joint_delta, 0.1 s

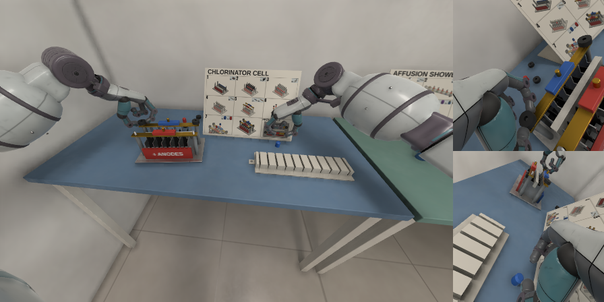R joints 117 24 -74 72 109 -79 -57, 833 15 56, 1 0 -100, -20 98 0, 19, tips 25 31 133, 25 86 135, 9 54 93. L joints 30 74 26 115 74 -78 14, 625 543 110, 0 0 -100, -100 8 0, 7, tips 14 -38 134, 40 -74 135, 9 -56 87. Torso joints 285. Camera 255 31 423, 71 28 -65, 37 -93 0

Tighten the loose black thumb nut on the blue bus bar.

R500501500501500500500500t500500500i500500500m500500500 L500500500499504500493496t494498499i502499499m500500500
